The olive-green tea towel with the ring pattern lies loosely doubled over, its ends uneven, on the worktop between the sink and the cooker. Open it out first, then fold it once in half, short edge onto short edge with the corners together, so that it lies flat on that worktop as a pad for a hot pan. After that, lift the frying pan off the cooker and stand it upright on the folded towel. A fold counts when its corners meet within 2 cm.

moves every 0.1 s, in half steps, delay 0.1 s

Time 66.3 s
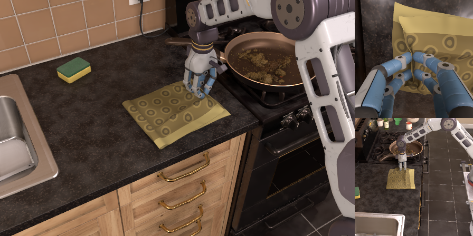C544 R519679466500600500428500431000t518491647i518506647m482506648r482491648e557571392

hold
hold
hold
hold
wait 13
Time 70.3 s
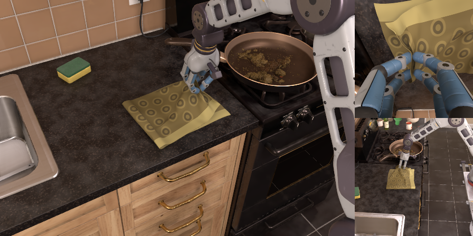C544 R516672464490598518411500454000t518491647i518506647m482506648r482491648e561562382

R513524512500506500500
R515530512496504499500
R514530510495500497500
R513530507493496496500
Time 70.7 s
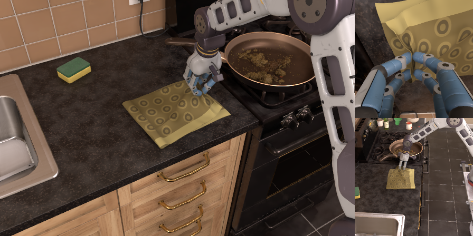C544 R519677466491598517410500456000t518491647i518506647m482506648r482491648e560564384

R511524505493496496500
R506514502495498497500
hold
R500500500
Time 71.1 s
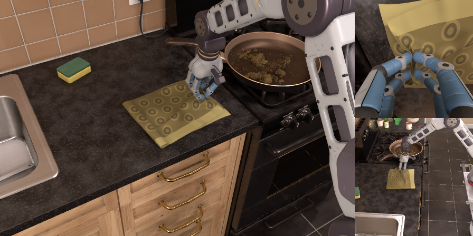C544 R521681466494599513411500454000t518491647i518506647m482506648r482491648e560567388

hold
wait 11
R501500498500498500500
R505504489498496499500
R511508482496494499500
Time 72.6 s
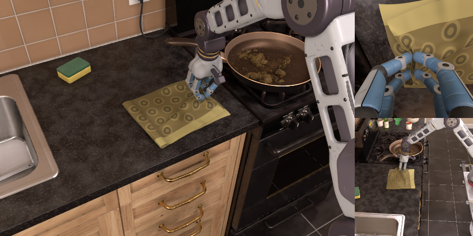C544 R521681466494599513412500453000t518491647i518506647m482506648r482491648e560567388

R513514481495492497500
R512516485491492496500
R509520490489490493500
R507518496487490493500
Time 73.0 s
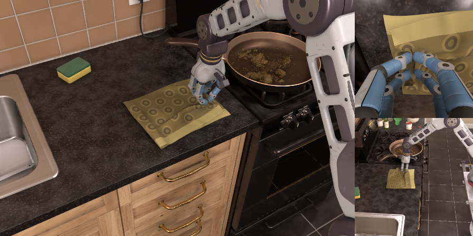C544 R523684462496600507414500448000t518491647i518506647m482506648r482491648e560568389

R504512499493492496500
hold
R500500500
hold
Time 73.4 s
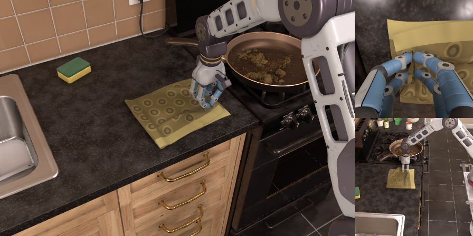C544 R524686462498600503417500444000t518491647i518506647m482506648r482491648e559569391

hold
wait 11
R490488497498498499500
R478474496497496497500
R469462494497494497500
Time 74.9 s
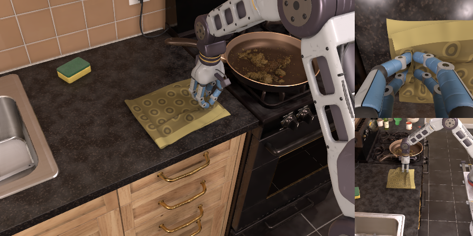C544 R523685462498600502417500444000t518491647i518506647m482506648r482491648e559569391

R463460492497494497500
R456464488r500548462
R449472482498496499500
R445480475498496499500
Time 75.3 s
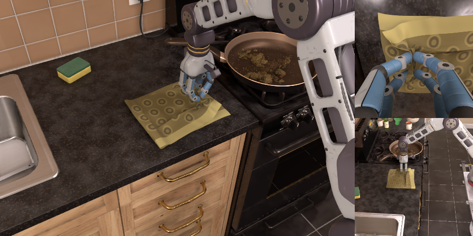C544 R513677459500600500420500441000t518491647i518506647m482506648r482491648e555568388

R437488471
R434494468500498500500
R434496468
R445498473
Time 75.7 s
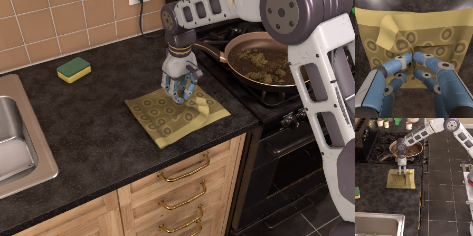C544 R502675454500600500421500439000t518491647i518506647m482506648r482491648e551568385

R458498480
R478498490
hold
hold
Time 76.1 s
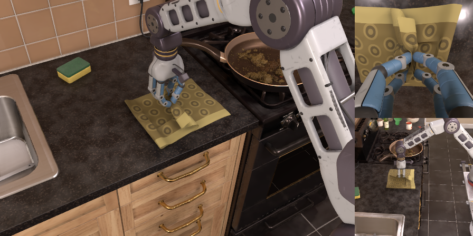C544 R495674450500600500421500439000t518491647i518506647m482506648r482491648e546569383

hold
hold
hold
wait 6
R482500489
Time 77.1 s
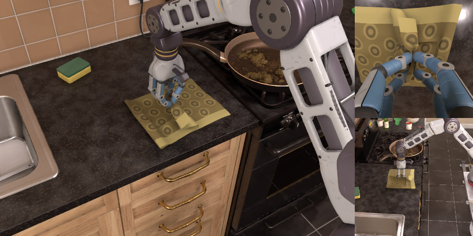C544 R495674450500600500421500439000t518491647i518506647m482506648r482491648e546569384

R462500478
R439500463
R425500453
R417502447
